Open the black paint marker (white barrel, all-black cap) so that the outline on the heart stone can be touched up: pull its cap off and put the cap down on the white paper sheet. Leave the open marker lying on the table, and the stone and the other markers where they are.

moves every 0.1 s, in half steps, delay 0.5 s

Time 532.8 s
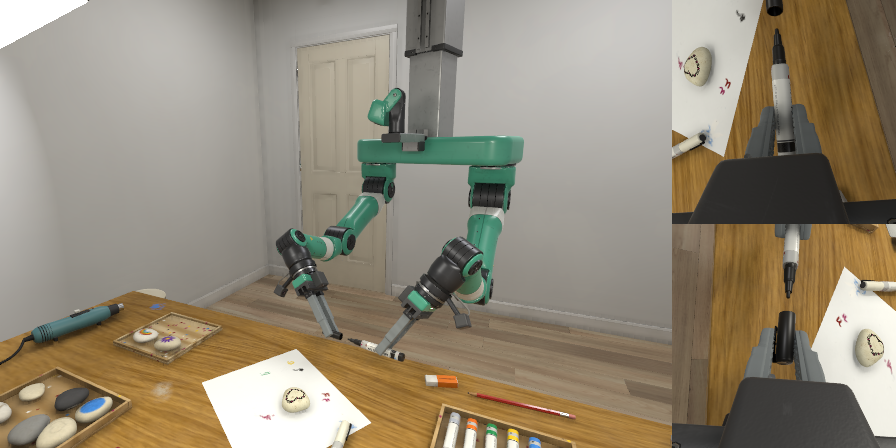C512 R498604433542568439448463423017e502572521 L523604416439580500551539576015e585586459

R486500495503516494500
R481502494504522493500
R480500492505526491500
R477500489505528491500
R476500488505532489500
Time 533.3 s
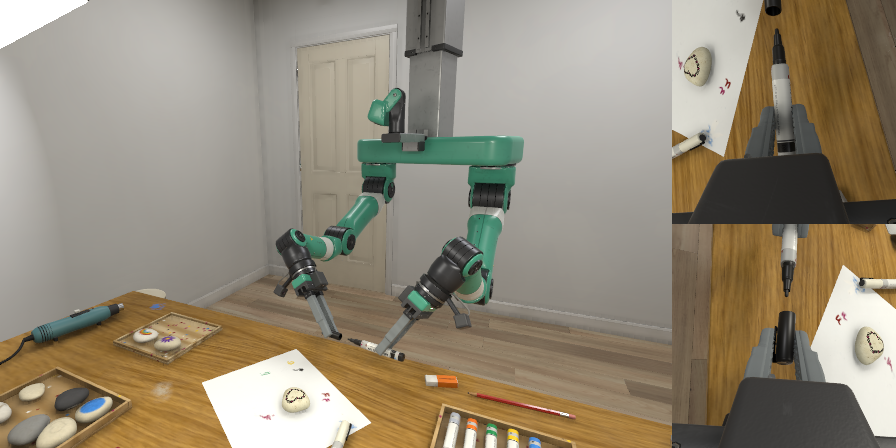C512 R497604432541568439447463424017e502572521 L523604416439580500551539576015e585586459

R474500487505534489500
R471500487505536489500
R471500487507536487500
R470502488507538487500
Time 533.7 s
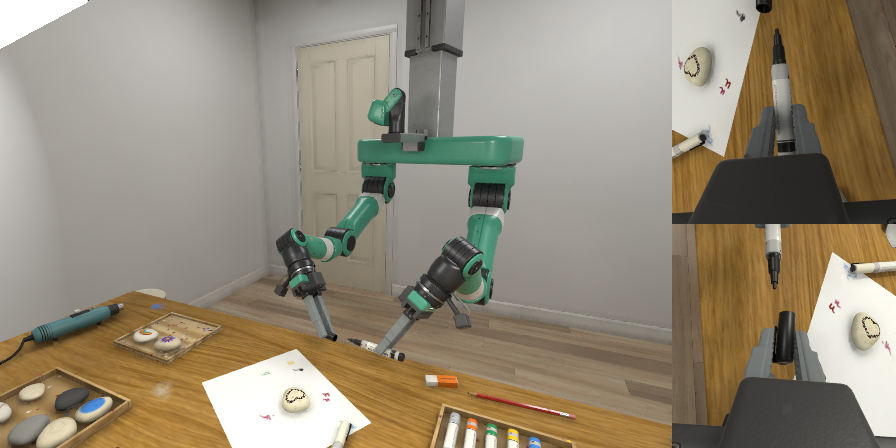C512 R495604431537568436438467429017e502574521 L522604416439580500551539576015e585586459

R470504488507540487500
R470506488507540487500
R471508487507540487500
R468510487507540487500
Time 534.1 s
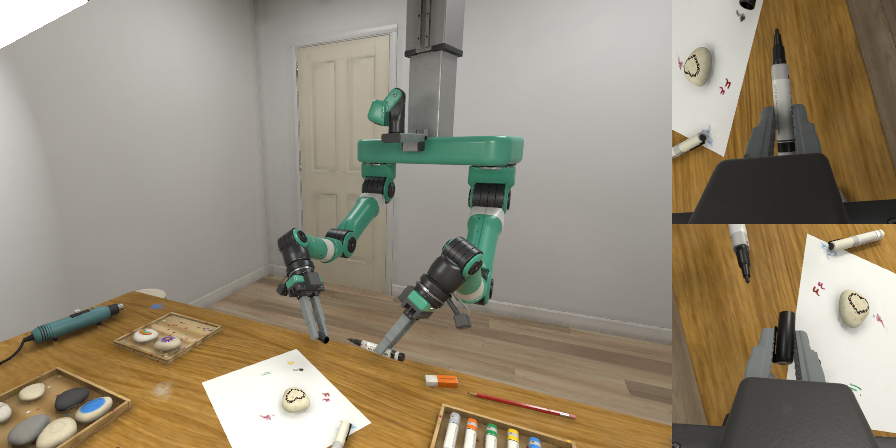C512 R490604429529568432424473441017e503575522 L523604416439580500551539576015e585586459

R470512485507538487500
R471514487507538487500
R473514488505536489500
R474514490507532490500
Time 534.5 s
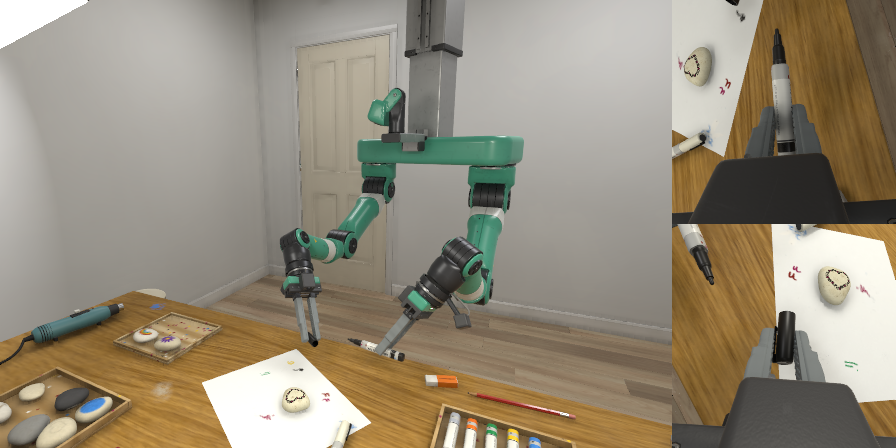C512 R486604427519568429411482458017e504576521 L523604416439580500551539576015e585586459

R474514492505530491500
R477514492505526491500
R479516494504524493500
R481516494503520494500
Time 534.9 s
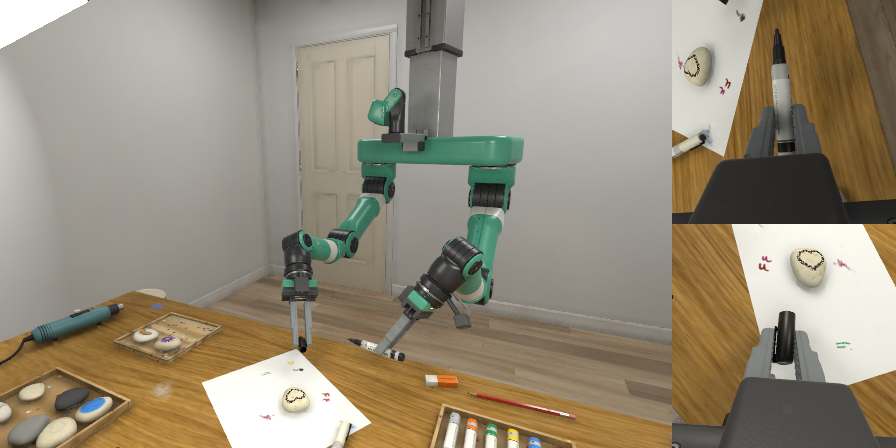C512 R481606425509570429403490478017e504575520 L523604416439580499551539576015e585586459

R484516493503516494500
R489514495
R491514495501506499500
R494510497
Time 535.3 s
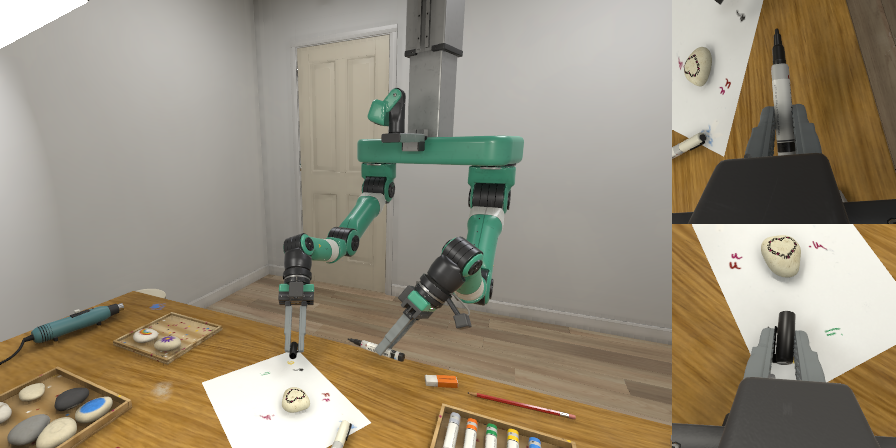C512 R476609424500572431400496496017e505573519 L522604416439580499551539576015e585586459

R497510497
hold
R500506500
hold
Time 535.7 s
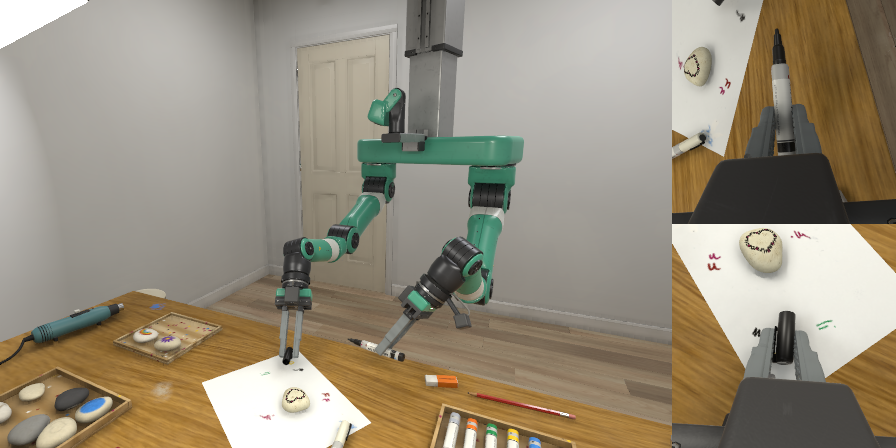C512 R474611423496573432400500505017e505570518 L523604416439580499551539576015e585586459

hold
hold
hold
hold
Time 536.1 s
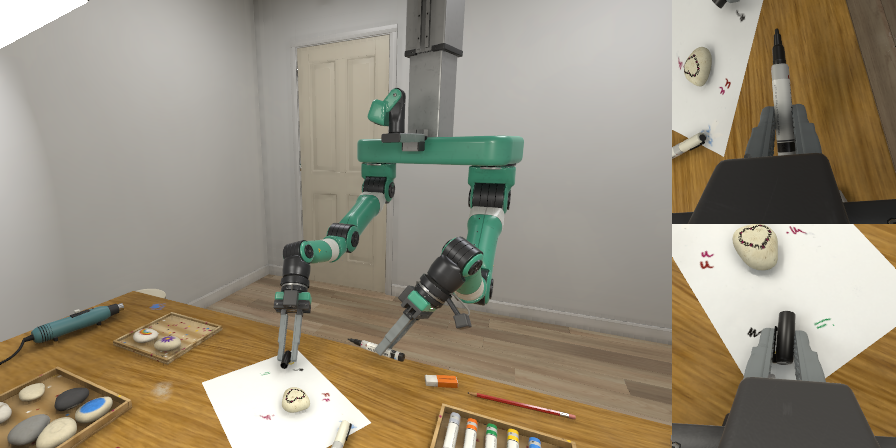C512 R473613422495573432400500507017e505569517 L523604416439580500551539576015e585586459

hold
R500502500
hold
R500504500
hold
R500504500
R500504500
R500504500
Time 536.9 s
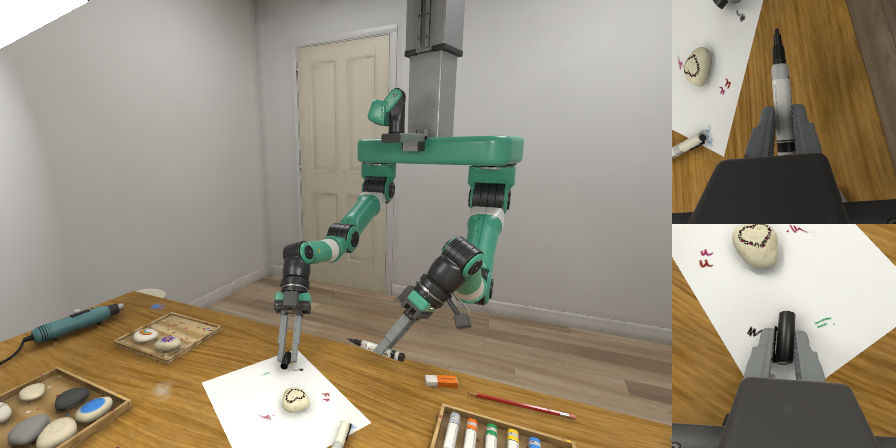C512 R473614422495573432400500507017e505569517 L523604416439580500551539576015e585586459

R500504500
R500504500
R500504500
R500504500
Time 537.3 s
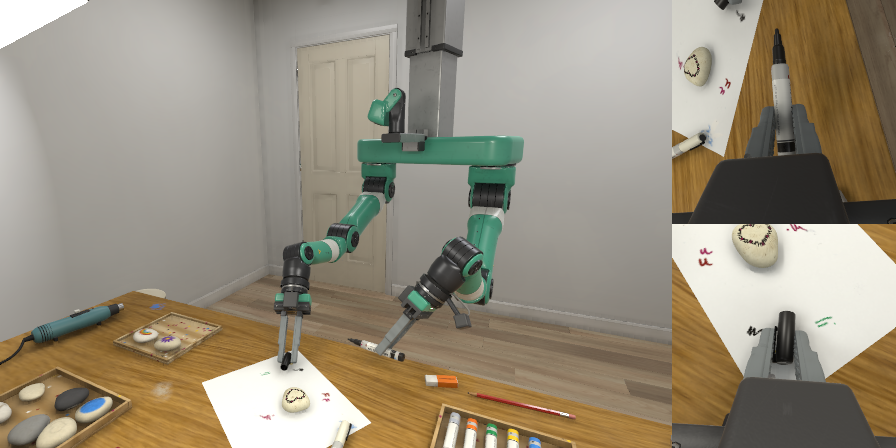C512 R473614422495573432400500507017e505569517 L523604416439580500551539576015e585586459

hold
R500502500
R501504501
hold
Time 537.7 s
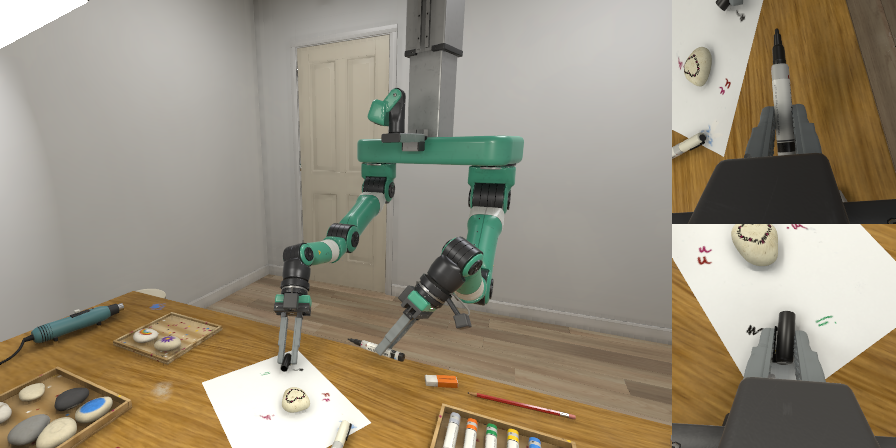C512 R473615422495573432400500507017e505569517 L523604416439580500551539576015e585586459

R503506500
R500500500
hold
hold
hold
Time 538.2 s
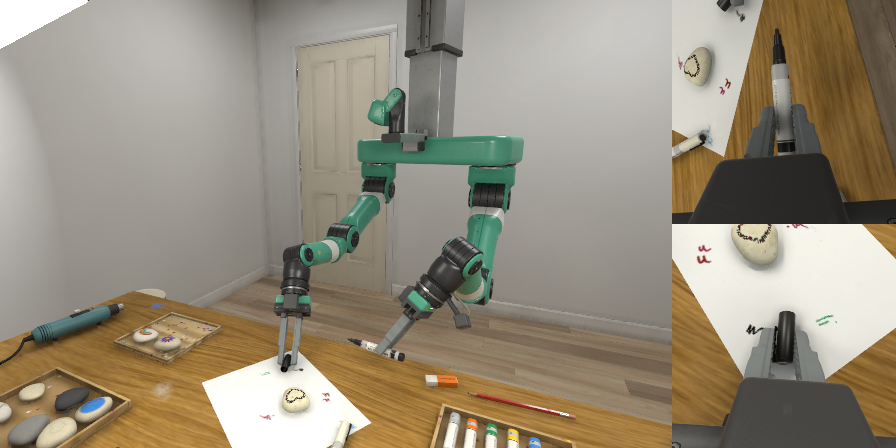C512 R473615422495573432400500507017e505570517 L523604416439580500551539576015e585586459

hold
hold
R501500499500500500525
hold
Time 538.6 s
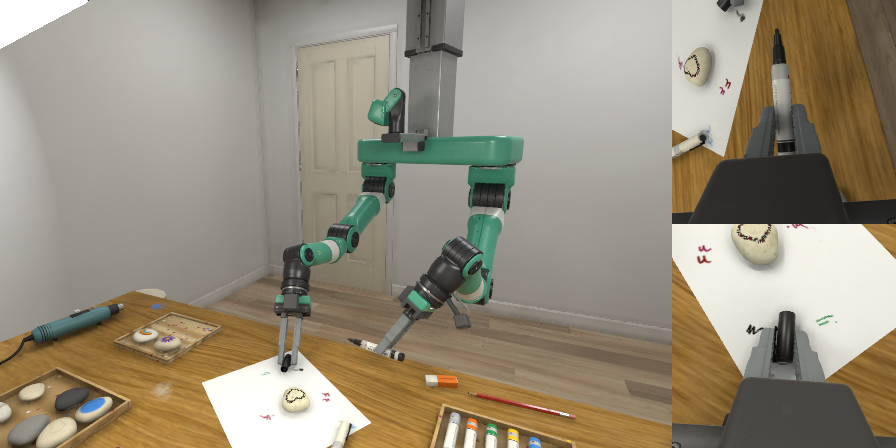C512 R473615422495573432400500507017e505570517 L522604416439580500551539576015e585586459

hold
hold
hold
hold
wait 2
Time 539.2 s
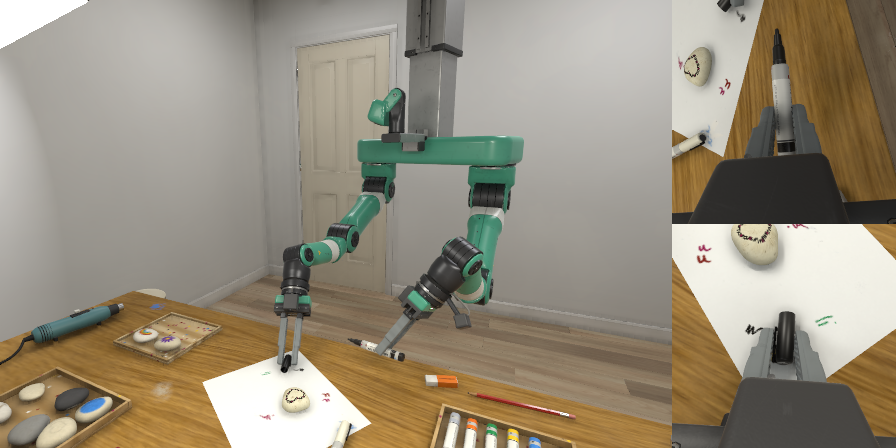C512 R473615422495573432400500507026e505569517 L523604416439580500551539576015e585586459

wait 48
R500500503
R502496504
R502490507
R499484510
R499476513
R499472518500498500500
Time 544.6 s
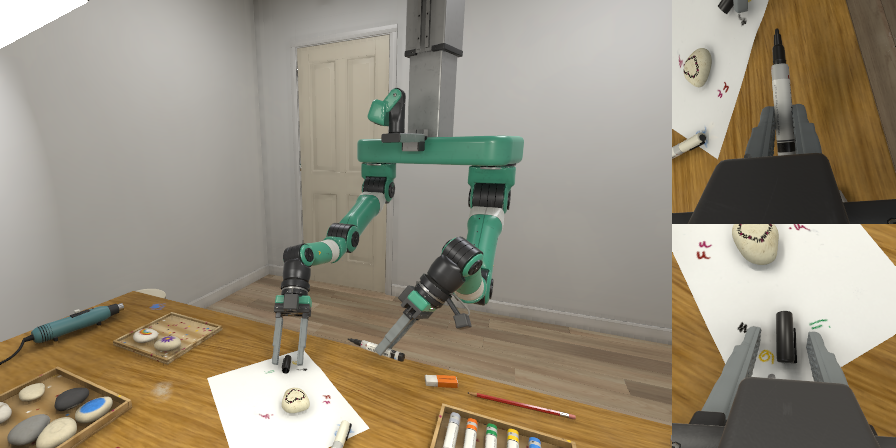C512 R473615422495573432400500507042e505569517 L523604416439580500551539576015e585586459

R502466521500496500500
R504464523500494500500
R502464521501492499500
R501464520500490500500
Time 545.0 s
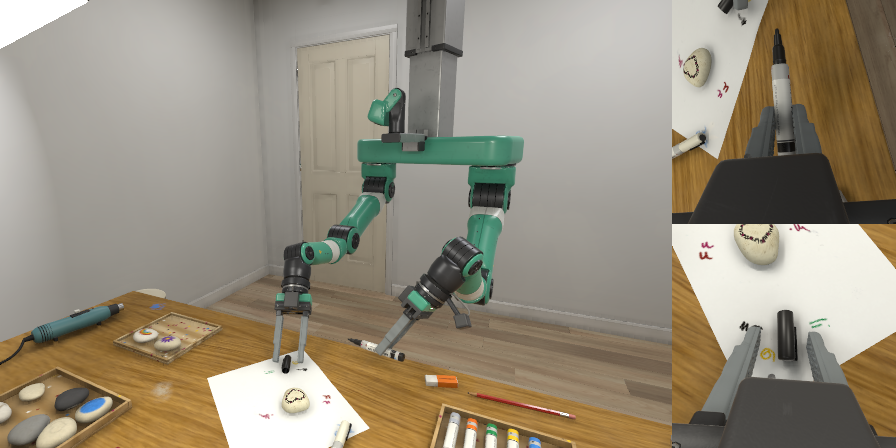C512 R473614423495573432400500507042e505571518 L523604416439580500551539576015e585586459

R499466518500490500500
R501468517499490499500
R502474515499490499500
R500480511
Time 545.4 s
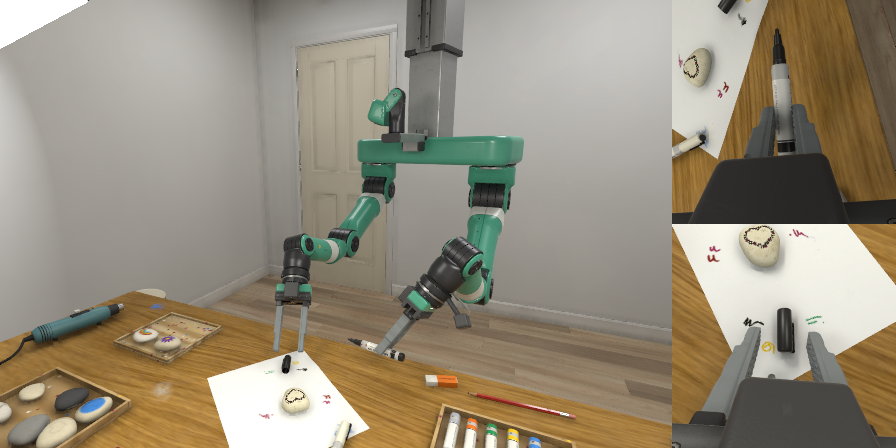C512 R473609426496573432400500505042e505574520 L523604416439580500551539576015e585586459

R499486507500494500500
hold
hold
hold
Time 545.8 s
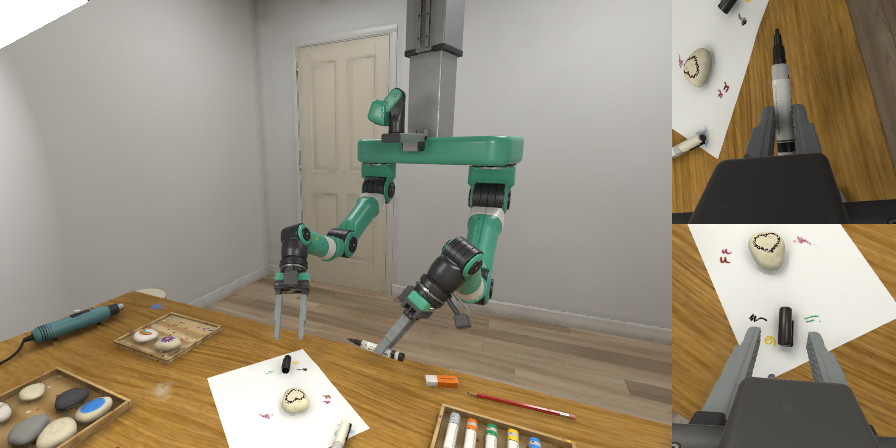C512 R474603429500573432400500500042e503574521 L523604416439580500551539576015e585586459

hold
L500502500501500499500
L499502499504498498500
L499506499507498496500
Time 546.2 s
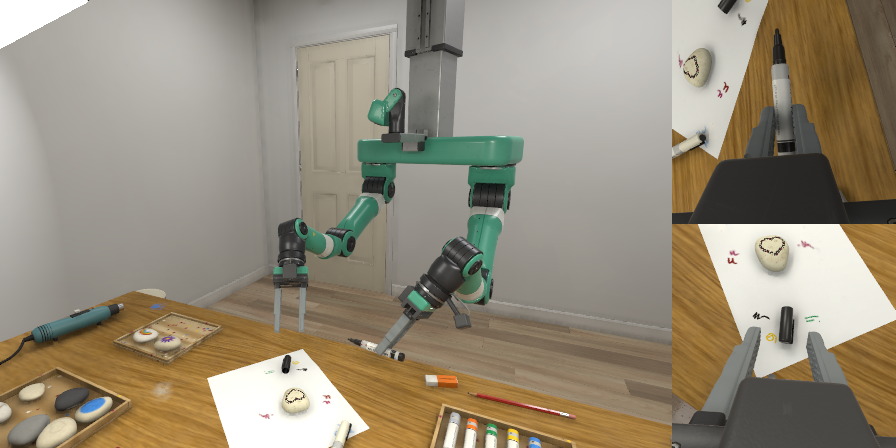C512 R473600431502573432400500496042e502574521 L523604416439580500551539576015e585586459

L497508497510496495500
L497512494514494491500
L496512493517492491500
L495514490518492489500
L495516490519492488500
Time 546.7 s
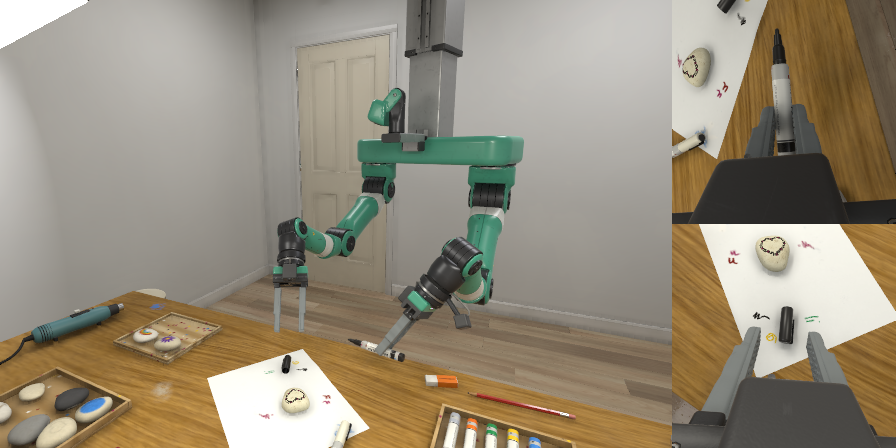C512 R473600431503573432400500496042e502574521 L523604416440580500551539577015e585586459

L495516490519492488500
L494516492519490488500
L496518493519490488500
L496518493518492489500
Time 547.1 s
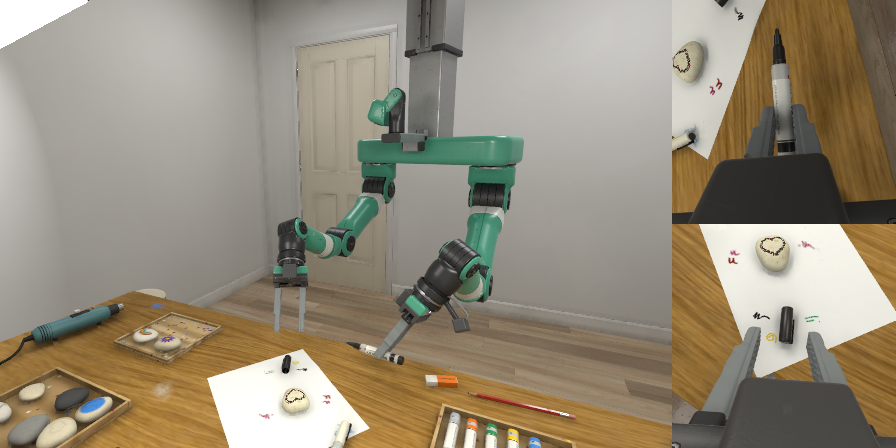C512 R474600431503573432400500496042e502574521 L522606415443582504550531581015e583583458

L498518493517492491500
L498516493514494491500
L500516494511494494500
L500516497507496496500
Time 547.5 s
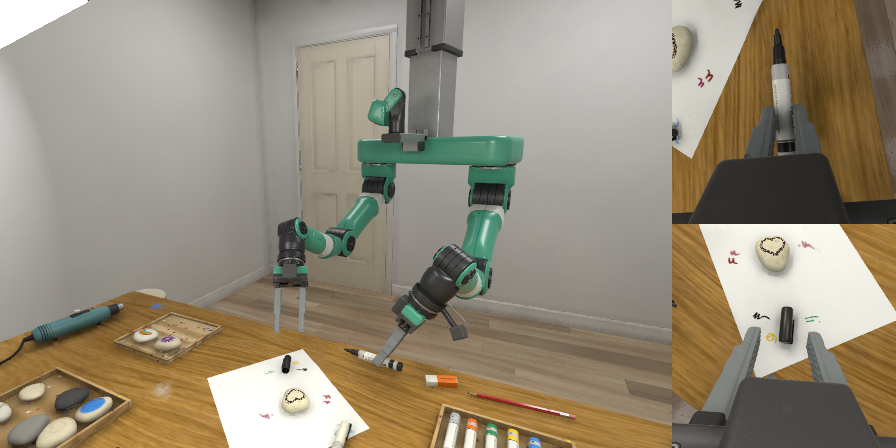C512 R473600431503573432400500496042e502574521 L521608413448585511548518586015e581577454

L499514499
L500512500501500499500
L499508499
L500506500
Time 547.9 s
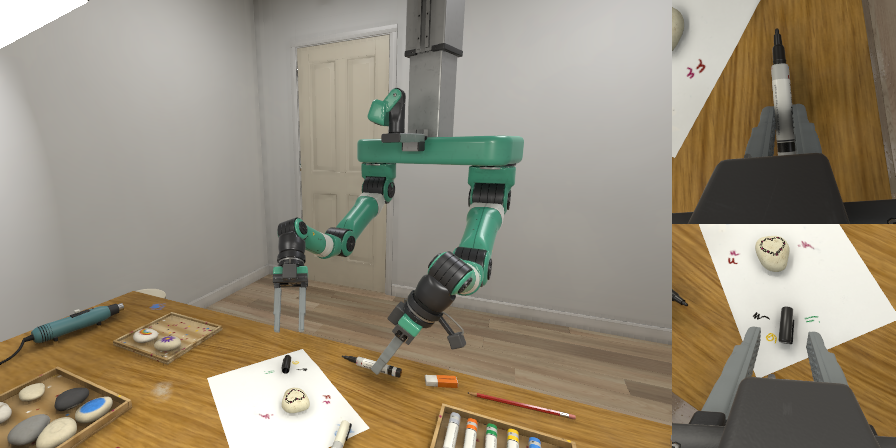C512 R473600431503573432400500496042e502574521 L520611412452586517545507589015e579570452

hold
hold
hold
hold
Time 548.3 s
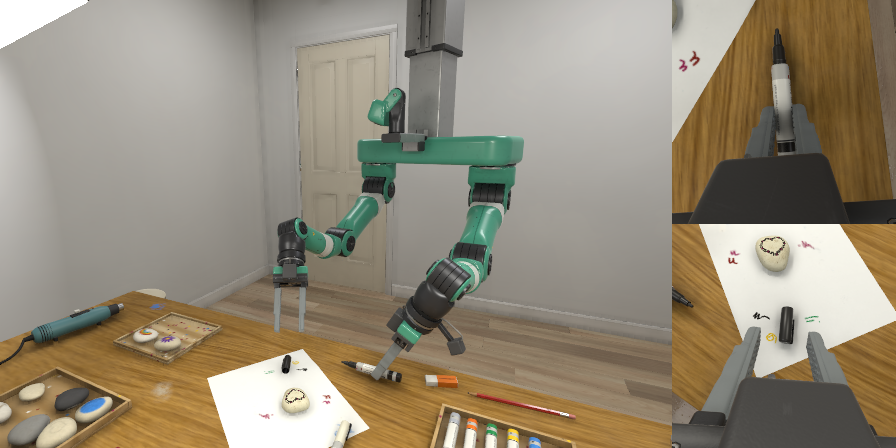C512 R474600431503573432400500496042e502574521 L520614412454587519544503590015e579567451

hold
hold
L500502500
hold
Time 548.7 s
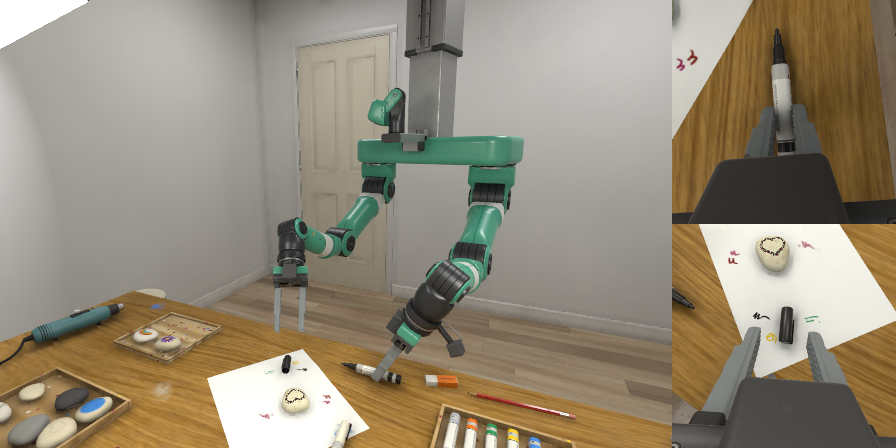C512 R474600431503573432400500496042e502574521 L520615412454587520544503590015e579567451

hold
L500502500
hold
L500504500
hold
L501504499
L501504499
hold
L500502500
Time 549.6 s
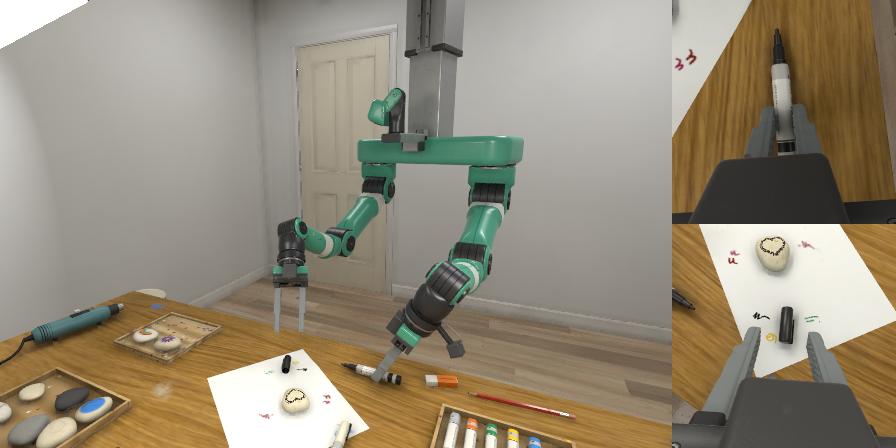C512 R474600431503573432400500496042e502574521 L520615412454587520544503590015e579567451

L500500500
hold
hold
hold
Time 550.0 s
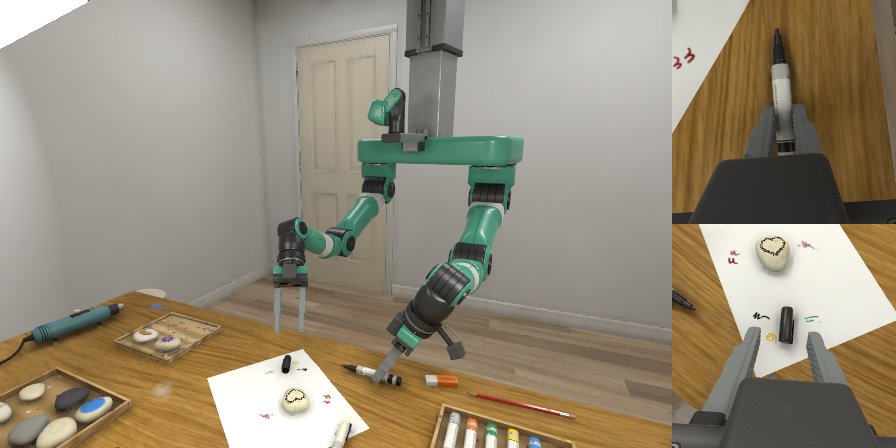C512 R473600431503573432400500496042e502574521 L521616412454587520544503590015e579567451

hold
hold
L500500500500500500527
hold
hold
L500498500
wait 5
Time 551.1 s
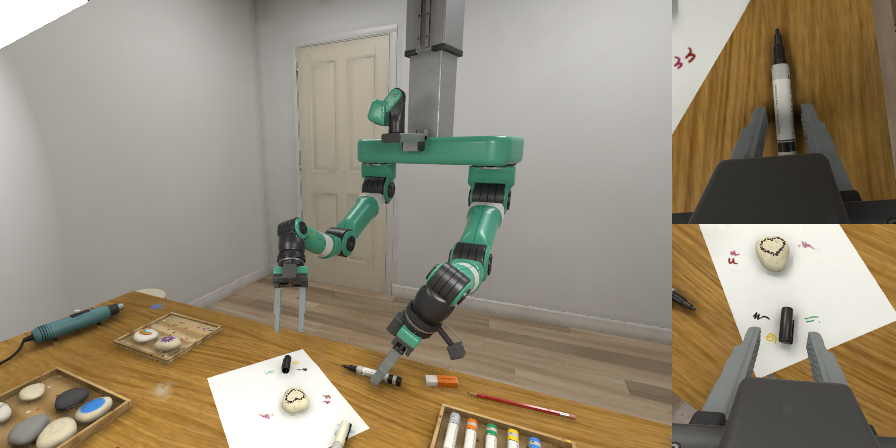C512 R473600431503573432400500496042e502574521 L521616412454587520544503590038e579567451

hold
L499498499
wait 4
R500496500 L500496500
R500486500e500486500 L500486500e500486500
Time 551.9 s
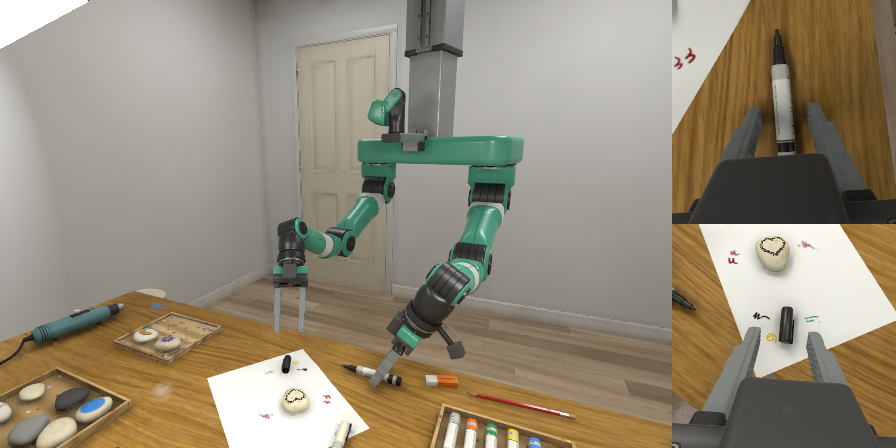C512 R473600431503573432400500496042e502574521 L520615412454587520544503590042e579567451

R500472500e500472500 L500472500e500472500
R500456500e500456500 L500454500e500456500
R500442500e499446499 L500442500e500448500
R500436500e499440499 L500434500e500444500
R500436500e499440499 L500438500e500442500
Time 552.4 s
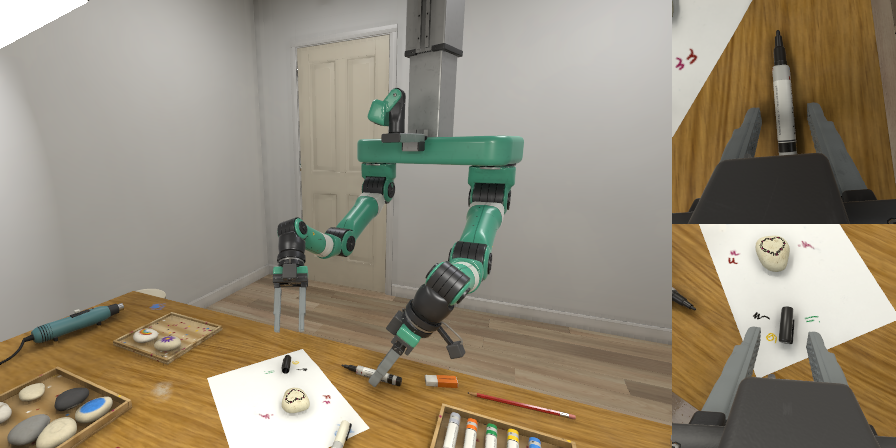C512 R474600431503573432400500496042e502574521 L520615412454587520544503590042e579567451

R500440500e499442499 L500440500e500442500
R500442500e500444500 L501444501e500444500
R500444500e500444500 L501444501e500444500
R500444500e500444500 L500444500e500444500
